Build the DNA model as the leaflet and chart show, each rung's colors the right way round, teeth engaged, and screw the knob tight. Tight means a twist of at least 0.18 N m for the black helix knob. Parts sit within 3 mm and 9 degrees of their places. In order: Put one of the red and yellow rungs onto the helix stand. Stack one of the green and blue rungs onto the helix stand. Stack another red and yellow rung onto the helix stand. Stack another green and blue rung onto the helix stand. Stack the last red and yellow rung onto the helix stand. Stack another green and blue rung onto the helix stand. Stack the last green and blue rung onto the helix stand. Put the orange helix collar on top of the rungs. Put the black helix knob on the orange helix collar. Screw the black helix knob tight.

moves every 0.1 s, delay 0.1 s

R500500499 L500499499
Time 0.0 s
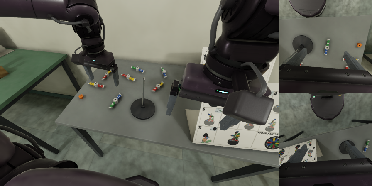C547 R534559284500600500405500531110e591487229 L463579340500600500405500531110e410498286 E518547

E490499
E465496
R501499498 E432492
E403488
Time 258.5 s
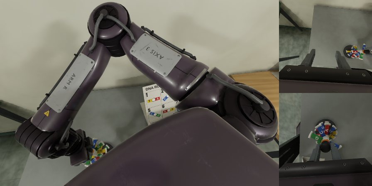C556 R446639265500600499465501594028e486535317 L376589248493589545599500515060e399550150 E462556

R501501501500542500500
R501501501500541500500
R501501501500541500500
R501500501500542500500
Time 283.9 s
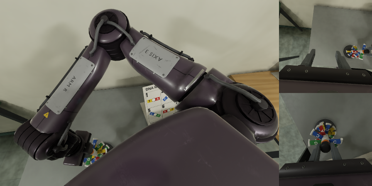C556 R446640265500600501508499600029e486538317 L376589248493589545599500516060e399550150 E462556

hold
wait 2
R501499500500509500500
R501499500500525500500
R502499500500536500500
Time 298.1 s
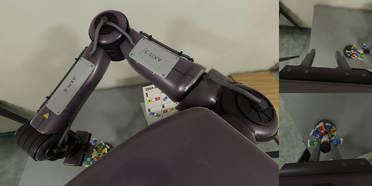C556 R445640265500600502508498600029e486538317 L376589248493589545599500515060e399550150 E462556

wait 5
R502499500500509500500
R502499500500525500500
R502499500500535501500
R502499500500538501500
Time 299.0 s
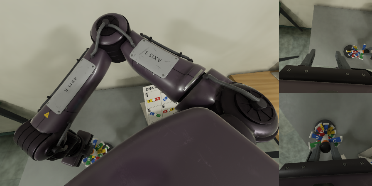C556 R446640265500600502532498595029e486540318 L376589248493589545599500516060e399550150 E462556

R501499500500539500500
R501499500500540500500
R501499500500540500500
R501499500500540501500
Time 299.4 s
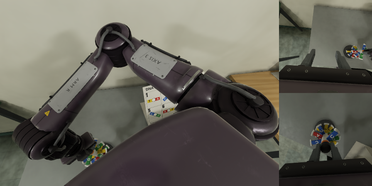C556 R445640265501600502580499561029e487545319 L376589248493589545599500515060e399550150 E462556

R501499500500539501500
R501499500500485500500
hold
hold
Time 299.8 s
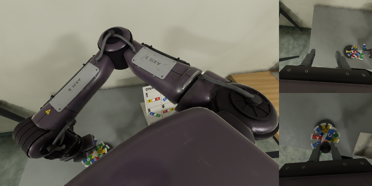C556 R445640265501600501586499551029e487548320 L376589248493589545599500515060e399550150 E462556

hold
hold
R502499500500500500516
hold
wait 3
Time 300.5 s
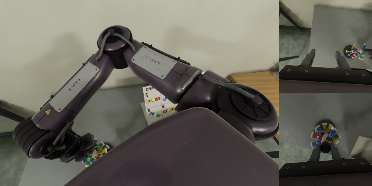C556 R445640266501600501585499553034e487547320 L376589248493589545599500516060e399550150 E462556

hold
R501500500
hold
hold
hold
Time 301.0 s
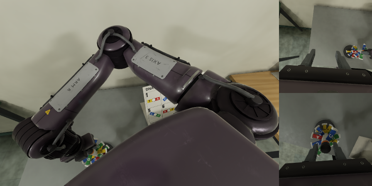C556 R445640266501600501585499553045e487547320 L376589248493589545599500515060e399550150 E462556

R502499500500488500500
R502499499500465500500
R502499499500450500500
R502499499500446500500
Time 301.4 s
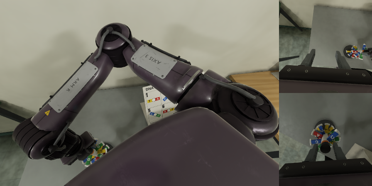C556 R445640265500600502562498578045e487546319 L376589248493589545599500515060e399550150 E462556

R502500499500445500500
R502500500500457500500
R502499501499479500500
hold
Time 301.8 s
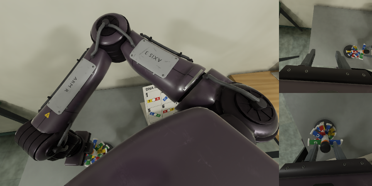C556 R446640265500600502498498600045e486540318 L376589248493589545599500516060e399550150 E462556

R501499500
hold
hold
hold
R501499499501500500494
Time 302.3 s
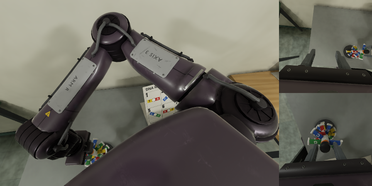C556 R446640265500600501497499600045e486540318 L376589248493589545599500515060e399550150 E462556

hold
hold
R502500500500500501494
hold
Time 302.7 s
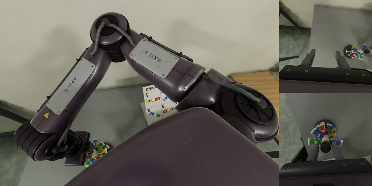C556 R445640265500600502497498600033e486539317 L376589248493589545599500516060e399550150 E462556

R502500500500501500494
hold
R502499500500500500494
hold
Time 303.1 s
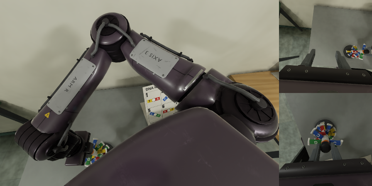C556 R446640265499600502497498600029e486540318 L376589248493589545599500515060e399550150 E462556

R501499500500500500494
hold
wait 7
R502499500500502500500
R502499500500506500500
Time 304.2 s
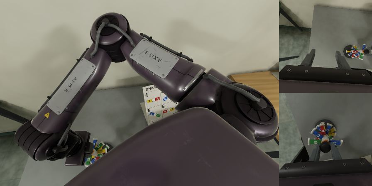C556 R445640265500600502497498600029e486540318 L376589248493589545599500515060e399550150 E462556

R501499500500510500500
R501499500500510501500
R502499500500507501500
R502499500500505500500
